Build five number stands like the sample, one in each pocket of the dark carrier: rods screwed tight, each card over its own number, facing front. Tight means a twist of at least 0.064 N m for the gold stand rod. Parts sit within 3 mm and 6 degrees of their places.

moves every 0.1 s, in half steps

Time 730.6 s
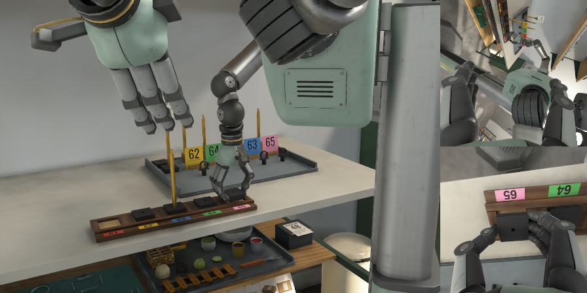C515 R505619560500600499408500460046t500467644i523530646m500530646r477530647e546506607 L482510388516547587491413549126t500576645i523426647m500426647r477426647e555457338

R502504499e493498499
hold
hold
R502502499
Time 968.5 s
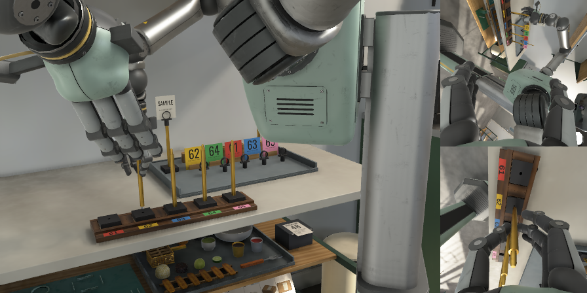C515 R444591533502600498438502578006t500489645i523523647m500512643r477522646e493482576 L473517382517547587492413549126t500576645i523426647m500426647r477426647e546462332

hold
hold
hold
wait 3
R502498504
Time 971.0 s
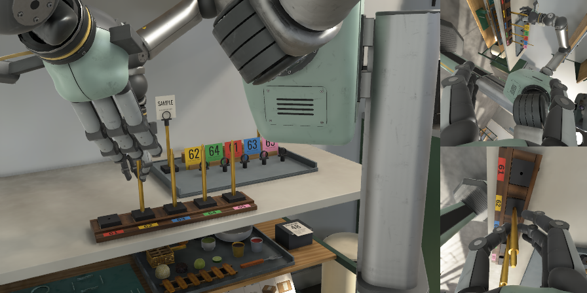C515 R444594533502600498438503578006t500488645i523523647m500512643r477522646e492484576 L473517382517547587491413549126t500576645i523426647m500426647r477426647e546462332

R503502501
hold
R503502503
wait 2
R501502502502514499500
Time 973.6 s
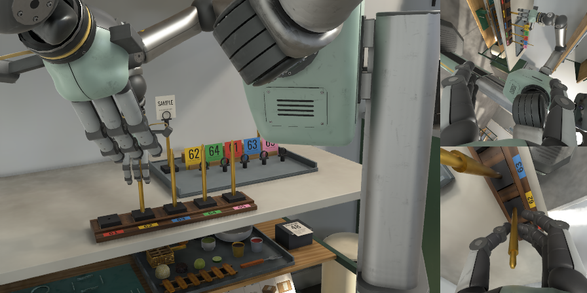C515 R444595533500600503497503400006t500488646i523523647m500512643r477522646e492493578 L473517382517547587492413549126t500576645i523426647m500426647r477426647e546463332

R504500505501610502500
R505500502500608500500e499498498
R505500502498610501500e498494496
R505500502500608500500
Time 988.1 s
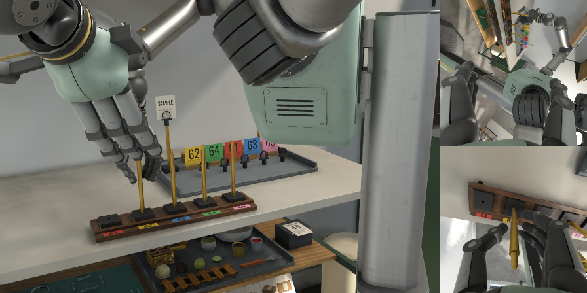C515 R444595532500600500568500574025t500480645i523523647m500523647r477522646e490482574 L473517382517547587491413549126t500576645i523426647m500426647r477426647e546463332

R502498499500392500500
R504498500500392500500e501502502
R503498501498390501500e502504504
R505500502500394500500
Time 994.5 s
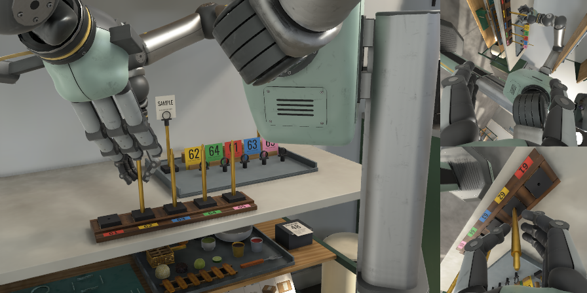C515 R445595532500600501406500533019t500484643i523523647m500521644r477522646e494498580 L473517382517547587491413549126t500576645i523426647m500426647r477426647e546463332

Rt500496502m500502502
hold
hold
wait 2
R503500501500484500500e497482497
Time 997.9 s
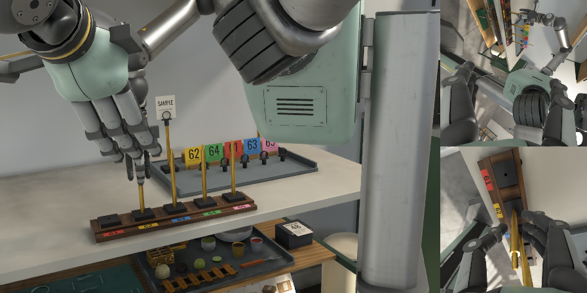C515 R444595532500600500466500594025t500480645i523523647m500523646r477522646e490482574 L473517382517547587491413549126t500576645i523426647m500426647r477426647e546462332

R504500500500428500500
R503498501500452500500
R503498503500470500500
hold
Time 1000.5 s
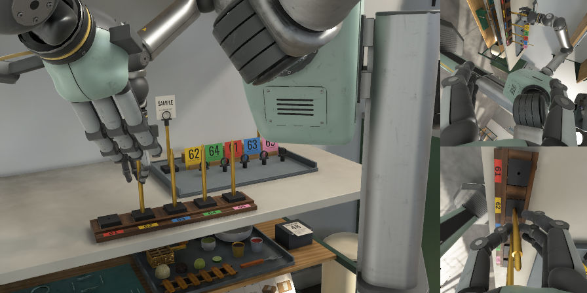C515 R444596532500600500448500585007t500491645i523523647m500515644r477522646e490481573 L473517382517547587491413549126t500576645i523426647m500426647r477426647e546462332

R501498497500592500500
R500498500500604500500e501518506
R500498500500608500500
R500496500500608500500
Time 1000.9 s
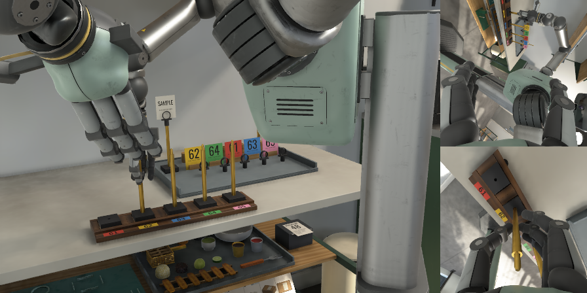C515 R444596531500600500518500598007t500491644i523523647m500515644r477522646e491485575 L473517382517547587491413549126t500576645i523426647m500426647r477426647e546463332

R500498500500610500500
R499498503500606500500
R499498503500606500500e500516504
R499498503500608500500
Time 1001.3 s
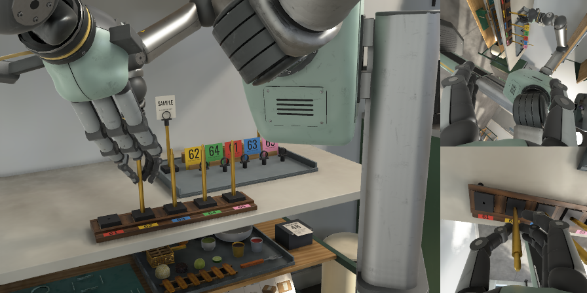C515 R443596532500600499584500554007t500491644i523523647m500516644r477522646e491490577 L473517382517547587491413549126t500576645i523426647m500426647r477426647e546462332

R501498502501608502500
R502500504501608502500
R502498504500608500500e502516505
R502498505500608500500 Le499508498
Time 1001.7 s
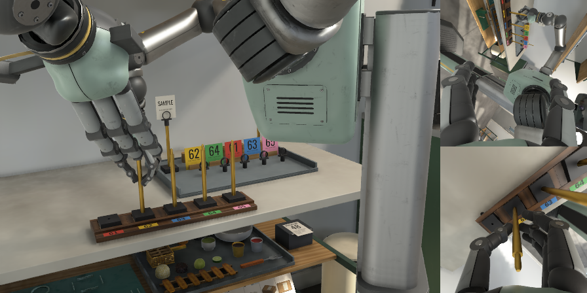C515 R443596532500600500597500476007t500491644i523523647m500516644r477522646e492494578 L473517382517547587491413549126t500576645i523426647m500426647r477426647e546462332

R502498504500606500500e501504502
R502498505498610501500e503496501
R502498505498608501500
R506498504500610500500e503500503
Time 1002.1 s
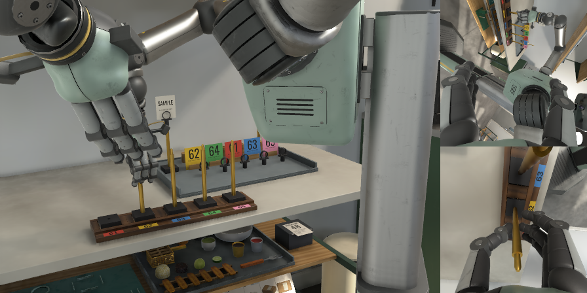C515 R443596533499600500550500414007t500491644i523523647m500516644r477522646e493495579 L473517382517547587492413549126t500576645i523426647m500426647r477426647e546463332

R506498504500608500500e499492498
R505498502500608500500
R506498499500610500500e501500502
R507498501500608500500e500494500
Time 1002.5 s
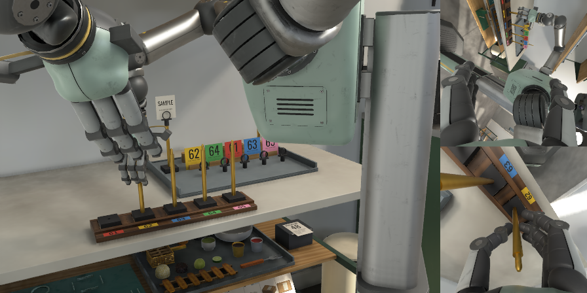C515 R444596533499600500472500404007t500491644i523523647m500516644r477522646e493495579 L473517382517547587491413549126t500576645i523426647m500426647r477426647e546462332

R507500501500608500500
R506500499500608500500e501502502
R506500499500610500500e499494498
R505500498500606500500
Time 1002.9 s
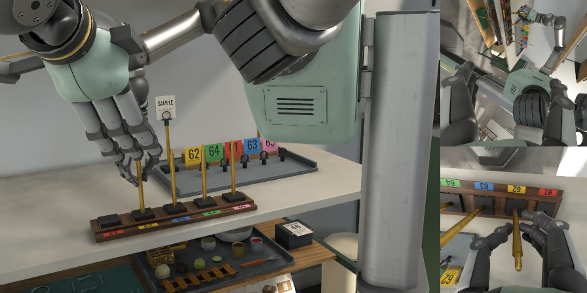C515 R445596533500600501412500453007t500491644i523523647m500516644r477522646e493494579 L473517382517547587492413549126t500576645i523426647m500426647r477426647e546463332

R504498498498606501500e501512502
R504498498498590501500 Le497498497
R504500498500572500500
R504498500500550500500
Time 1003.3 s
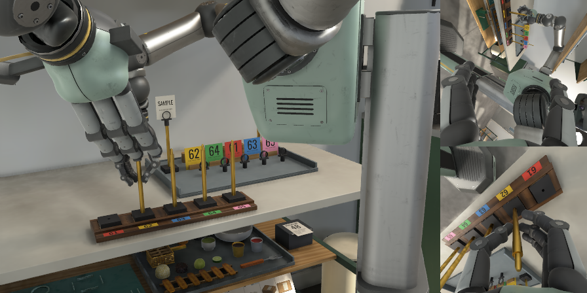C515 R445596532500600500402500519007t500491644i523523647m500516644r477522646e494498580 L473517382517547587491413549126t500576645i523426647m500426647r477426647e546463332

R502498499500530500500
R503498501500514500500
R503498501
hold
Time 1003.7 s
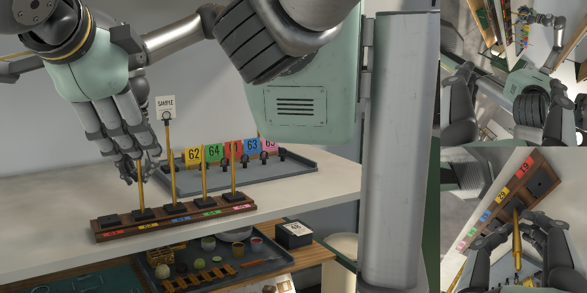C515 R445596532500600500405500533007t500491644i523523647m500516644r477522646e494498580 L473517382517547587492413549126t500576645i523426647m500426647r477426647e546463332

hold
Rt500492499m500505499
Rt500494498
Rt500494498
Rt500491500m500507500
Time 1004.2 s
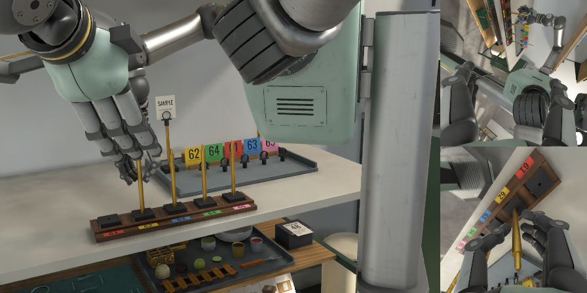C515 R445596532500600500405500532017t500486642i523523647m500520643r477522646e494498580 L473517382517547587491413549126t500576645i523426647m500426647r477426647e546463332

Rt500493502m500504502
Rt500496502m500501502
hold
Rt500500501m500499501
Rm500500501
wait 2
R499498503500486500500
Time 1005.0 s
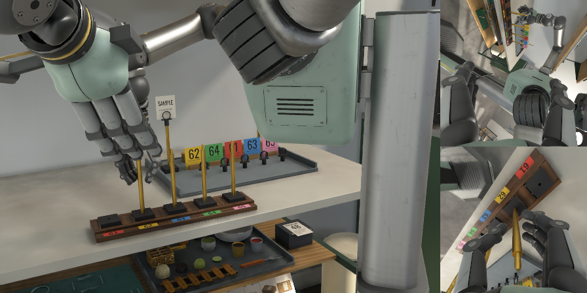C515 R445596532500600500405500532025t500480645i523523647m500523646r477522646e494498580 L473517382517547587491413549126t500576645i523426647m500426647r477426647e546463332

R497498503500466500500e496488495
R499500503500434500500
R500500500500408500500
R503498501500396500500e496482495
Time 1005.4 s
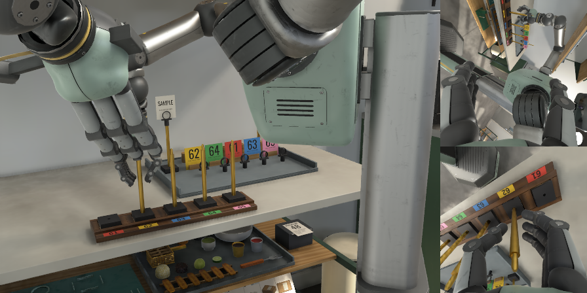C515 R444596532500600501401500488025t500480645i523523647m500523646r477522646e493496579 L473517382517547587492413549126t500576645i523426647m500426647r477426647e546463332

R503498501498394501500
R503500501500394500500e498480496
R501500502501394502500
R501498502501394502500e496478491
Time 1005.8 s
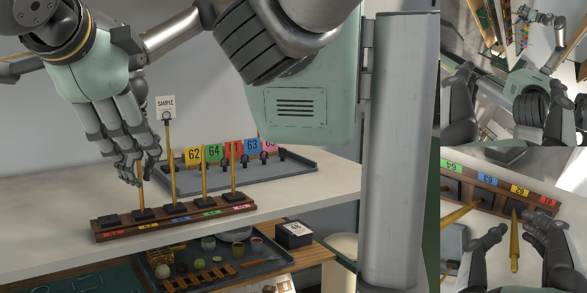C515 R444596532499600500439500421025t500480645i523523647m500523646r477522646e492492578 L473517382517547587492413549126t500576645i523426647m500426647r477426647e546463332

R501496502500394500500
R502498504500396500500
R503498503500396500500e494480492
R503498501500392500500
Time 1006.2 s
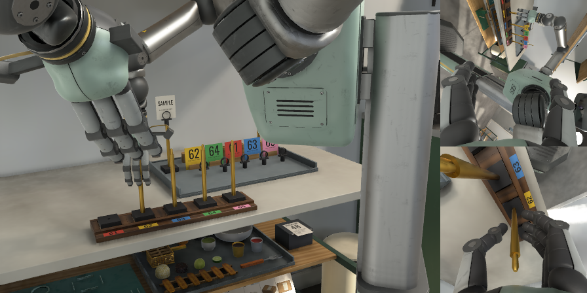C515 R444596533499600500514500401025t500480645i523523647m500523646r477522646e492487577 L473517382517547587491413549126t500576645i523426647m500426647r477426647e546463332

R503500501500394500500
R503502501500396500500e494480487
R501498502501398502500
R503498501501410502500e498492495
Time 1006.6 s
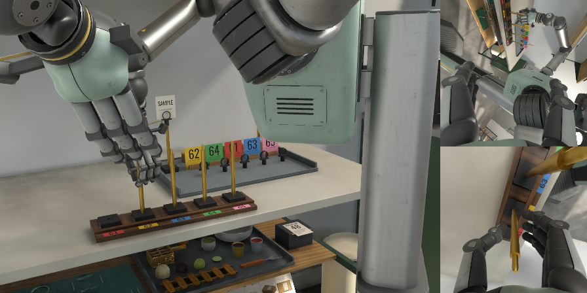C515 R444596533499600500580500440025t500480645i523523647m500523646r477522646e491483574 L473517382517547587491413549126t500576645i523426647m500426647r477426647e546462332

R504498500500430500500e501506502
R503498503500450500500
R502498504500468500500
R503498501500486500500
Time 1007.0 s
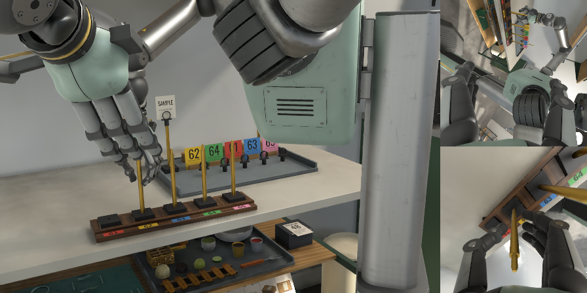C515 R444596533499600500597500475025t500480645i523523647m500523646r477522646e491483574 L473517382517547587492413549126t500576645i523426647m500426647r477426647e546463332

hold
hold
hold
Rt500497501i500504501m500502501r500504501
Rt500484505i500517503m500514504r500517503
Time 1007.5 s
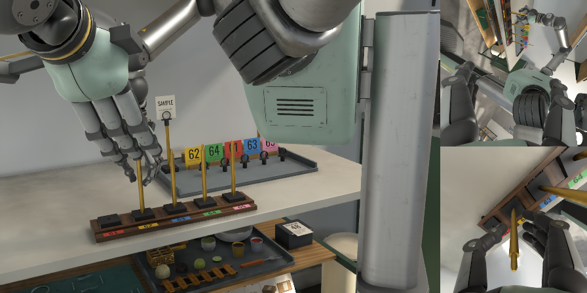C515 R444596533500600500597500477028t500479645i523525647m500524647r477525647e491483574 L473517382517547587491413549126t500576645i523426647m500426647r477426647e546463332

Rt500466505i500545501m500532504r500545501
Rt500452501i500567487m500539501r500567488
Rt500458496i500560480m500536496r500560480
Rt500474495m500523495
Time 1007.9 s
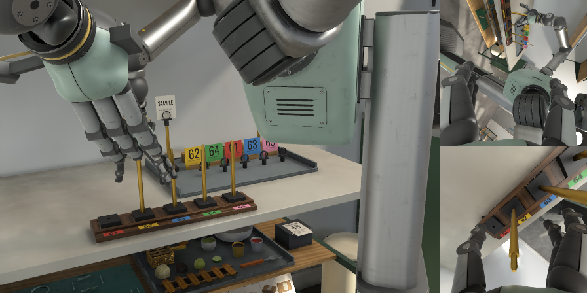C515 R444596533500600500597500477115t500434649i523592637m500566649r477592637e491483574 L473517382517547587492413549126t500576645i523426647m500426647r477426647e546463332

Rt500485495i500516489r500515489
Rt500491497i500506495r500506495
Rt500495498r500503498
Rt500498499
R502498499r500501499
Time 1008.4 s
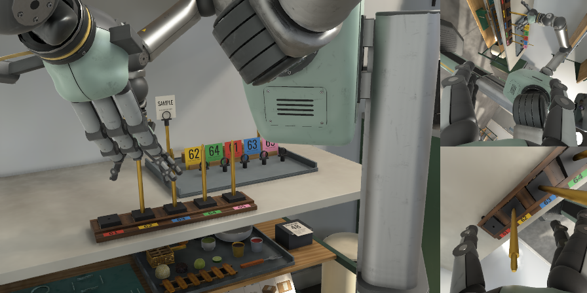C515 R444596533500600500597500477126t500424645i523602629m500574646r477602629e491483574 L473517382517547587491413549126t500576645i523426647m500426647r477426647e546463332

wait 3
Rt500503500m500496500
Rt500505500m500494500
Rt500505500
Rt500504500m500495500
Rt500504500m500495500
Rm500495500
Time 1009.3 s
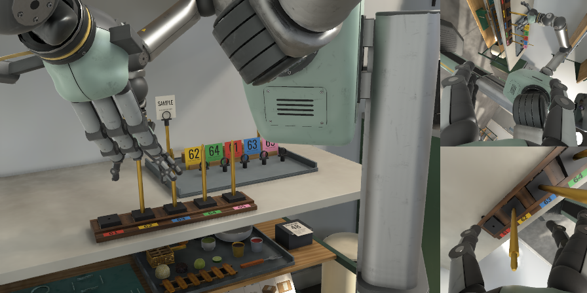C515 R444596533500600500597500477115t500432645i523602629m500564647r477602629e491483574 L473517382517547587492413549126t500576645i523426647m500426647r477426647e546463332

Rt500503500m500495500
Rt500503500m500495500
Rt500503500m500495500
Rt500503500m500495500
Rt500504499m500495500
Rm500495500
Rt500504499m500495500
Rt500504500m500495500
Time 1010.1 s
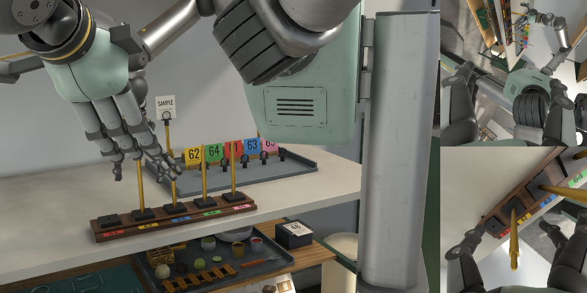C515 R444596533500600500597500477094t500440645i523602629m500552647r477602629e491483574 L473517382517547587491413549126t500576645i523426647m500426647r477426647e546463332

Rt500504500m500495500
Rt500505500m500495500
Rt500505500m500495500
Rt500505500m500495500
Rt500505500m500495500
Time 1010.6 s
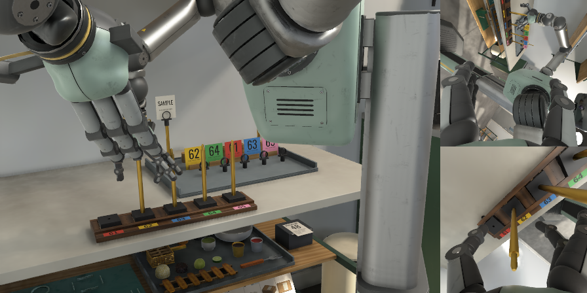C515 R444596533500600500597500477083t500445645i523602629m500546646r477602629e491483574 L473517382517547587491413549126t500576645i523426647m500426647r477426647e546463332

Rt500505500m500495500
Rt500505500m500495500
Rt500505500m500495500
Rt500505500m500495500
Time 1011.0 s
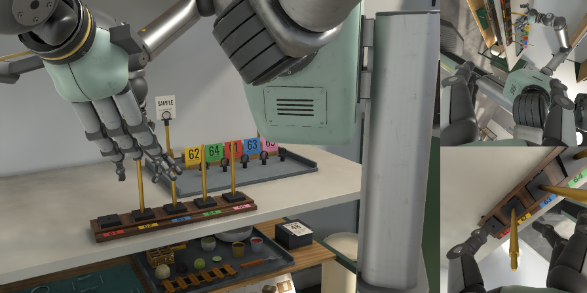C515 R444596533500600500597500477073t500450645i523602629m500540646r477602629e491483574 L473517382517547587491413549126t500576645i523426647m500426647r477426647e546463332

Rt500505500m500495500
Rt500504500m500495500
Rt500504500m500495500
Rt500505500m500495500
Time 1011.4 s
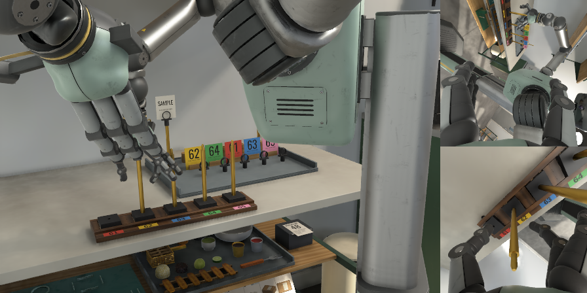C515 R444596533500600500597500477062t500454645i523602629m500535647r477602629e491483574 L473517382517547587491413549126t500576645i523426647m500426647r477426647e546463332

Rt500505500m500495500
Rt500505500m500495500
Rt500505500m500495500
Rt500505500m500495500
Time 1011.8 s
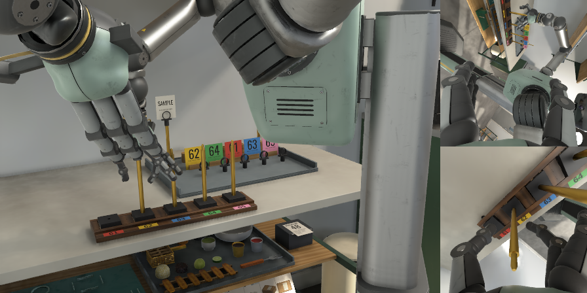C515 R444596533500600500597500477052t500460645i523602629m500529647r477602629e491483574 L473517382517547587491413549126t500576645i523426647m500426647r477426647e546463332

Rt500505500m500495500
Rt500505500m500495500
Rt500505500m500495500
Rt500505500m500495500
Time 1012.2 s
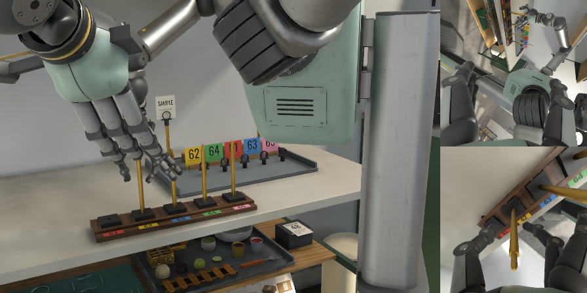C515 R444596533500600500597500477041t500465645i523602629m500523647r477602629e491483574 L473517382517547587491413549126t500576645i523426647m500426647r477426647e546463332

Rt500505500m500495500
Rt500505500m500495500
Rt500505500m500495500
Rt500505500m500495500
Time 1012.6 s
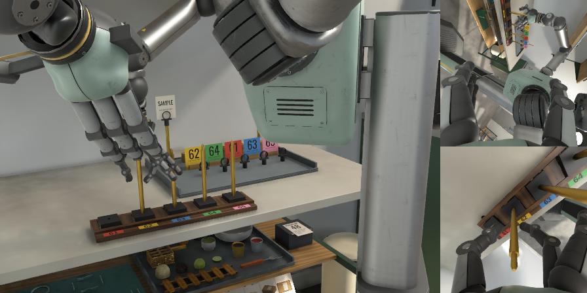C515 R444596533500600500597500477030t500470645i523602629m500517647r477602629e491483574 L473517382517547587491413549126t500576645i523426647m500426647r477426647e546463332

Rt500505500m500495500
Rt500505500m500495500
Rt500505500m500495500
Rt500505500m500499500
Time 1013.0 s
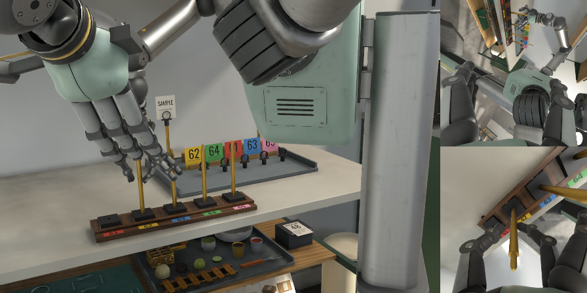C515 R444596533500600500597500477020t500476645i523602629m500513647r477602629e491483574 L473517382517547587492413549126t500576645i523426647m500426647r477426647e546463332

Rt500505500
Rt500505500m500501499
Rt500505500
Rt500505500
Rt500505500
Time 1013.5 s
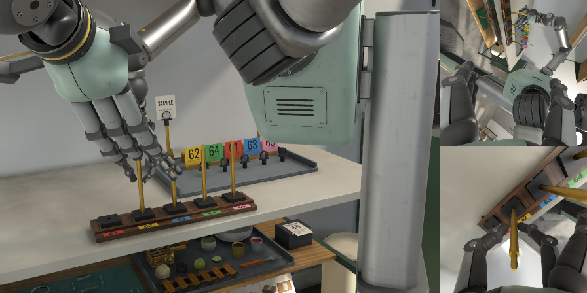C515 R444596533500600500597500477014t500482645i523602629m500514646r477602629e491483574 L473517382517547587491413549126t500576645i523426647m500426647r477426647e546463332

Rt500505500
Rt500505500
Rt500505500
Rt500505498m500492497r500500501
Rt500516492i500496503m500474487r500498502
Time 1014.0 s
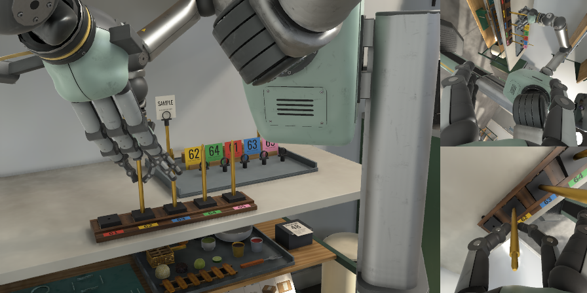C515 R444596533500600500597500477009t500487645i523602629m500514646r477603629e491483574 L473517382517547587491413549126t500576645i523426647m500426647r477426647e546463332

Rt500526484i500494505m500460474r500494505
Rt500529481i500494505m500458469r500494505
Rt500529482i500494505m500458470r500494505
Ri500493505r500494505
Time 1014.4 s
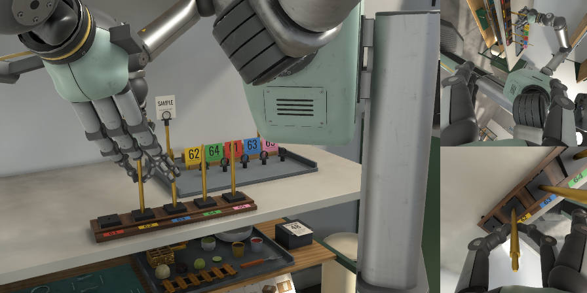C515 R444596533500600500597500477005t500489644i523596635m500512645r477597634e491483574 L473517382517547587491413549126t500576645i523426647m500426647r477426647e546463332

Ri500493504r500493505
Ri500493504r500493504
Ri500493504r500493504
R503498501500502500500i500494503r500493504
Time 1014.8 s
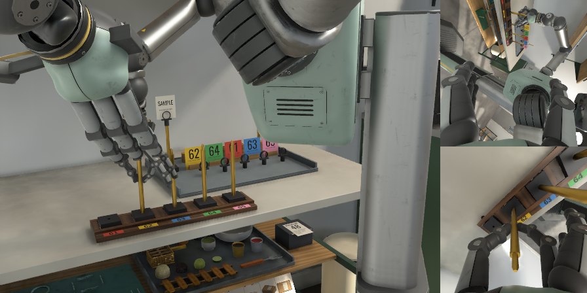C515 R444596533500600500597500477005t500489644i523587640m500512645r477588640e491483574 L473517382517547587491413549126t500576645i523426647m500426647r477426647e546463332

R503498501500514500500i500495503r500493504
R503498501500534500500i500495503r500493504
R501498502501564502500r500494503
R503498503501588502500i500495503r500495502
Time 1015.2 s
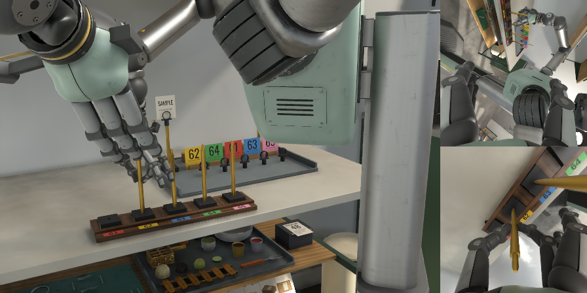C515 R444596533500600500588500452005t500489644i523581643m500512645r477581644e491485575 L473517382517547587491413549126t500576645i523426647m500426647r477426647e546463332

R503498501498600501500e504518509
R503498501498602501500
R503498501500602500500
R503500503500602500500
